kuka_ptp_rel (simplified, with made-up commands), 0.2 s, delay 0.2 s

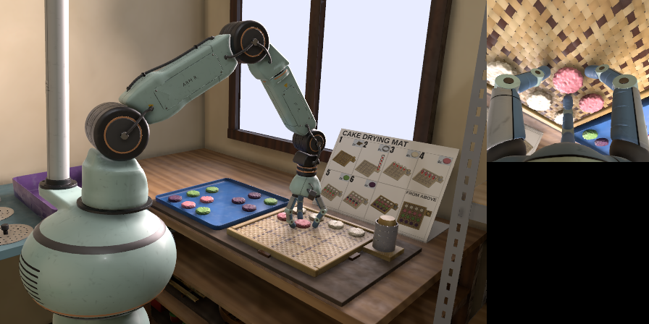R joints 14 48 94 3 34 -126, 516 -128 841, -1 1 -100, -35 94 1, 60, tips 0 -38 146, 33 18 147, -33 19 146. Torso joints 315. Base. Camera -440 -858 1349, 67 70 -26, 73 -69 2

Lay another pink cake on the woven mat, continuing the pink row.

PTP_REL {A1 -2.23, A2 -3.28, A3 2.53, A4 -0.37, A5 0.70, A6 2.54}
GRIP(59.9)
